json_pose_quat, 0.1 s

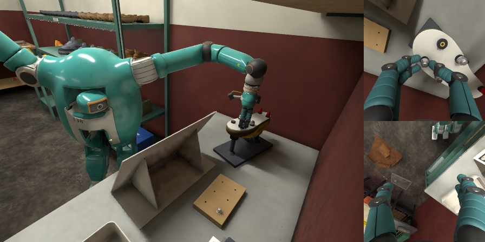R 365 -306 468, 0 0 -100, 0 100 0, 126, tips 0 -75 146, 12 74 147, -12 74 147. L 195 662 199, 0 0 -100, -94 35 1, 15, tips 0 17 145, 12 -15 147, -12 -15 147. Base. Camera 850 334 600, -86 8 -51, 7 100 4
{"right": {"position": [0.365, -0.306, 0.468], "rotation": [0.001, 0.000, 1.000, 0.000], "gripper": 0.126, "thumb": [0.000, -0.075, 0.146], "index": [0.012, 0.074, 0.147], "middle": [-0.012, 0.074, 0.147]}, "left": {"position": [0.195, 0.662, 0.199], "rotation": [0.001, 0.571, -0.821, -0.002], "gripper": 0.015, "thumb": [0.000, 0.017, 0.145], "index": [0.012, -0.015, 0.147], "middle": [-0.012, -0.015, 0.147]}, "base": [0.000, 0.000, 0.000]}

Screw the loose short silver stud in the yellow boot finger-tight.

{"left": {"rotation": [0.001, 0.570, -0.821, -0.002], "gripper": 0.000, "thumb": [0.000, 0.005, 0.139], "index": [0.012, -0.006, 0.143], "middle": [-0.012, -0.005, 0.143]}}
